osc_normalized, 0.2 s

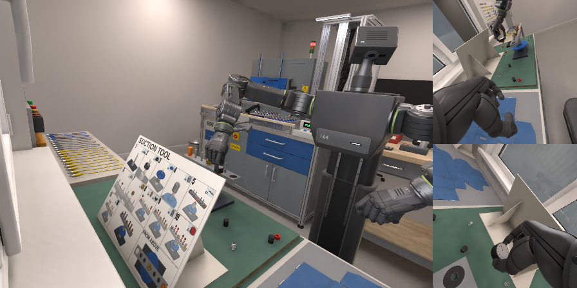R 570 -206 999, 1 0 -100, 90 45 0, 16, tips 14 19 104, 14 57 105, 6 38 53, -9 36 47, -18 36 43. L 441 211 982, -21 -16 -96, -57 82 0, 17, tips 14 -19 90, 14 -60 92, 5 -37 62, -8 -34 55, -18 -33 50. Base. Camera 1056 289 1273, -66 -70 -27, -74 67 8

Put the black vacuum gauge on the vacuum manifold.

[-0.155, 0.020, 0.022, -0.006, -0.015, 0.216, 0.98, 0.000, 0.000, 0.000, 0.000, 0.000, 0.000, 0.000, 0.000, 0.000, 0.000, 0.000, 0.000, 0.000, 0.000, 0.000, -0.002, 0.001, 0.001, 0.000, 0.000, 0.000, 0.57, 0.000, 0.000, 0.000, 0.000, 0.000, 0.000, 0.000, 0.000, 0.000, 0.000, 0.000, 0.000, 0.000, 0.000, 0.000, 0.000, 0.000, 0.000]
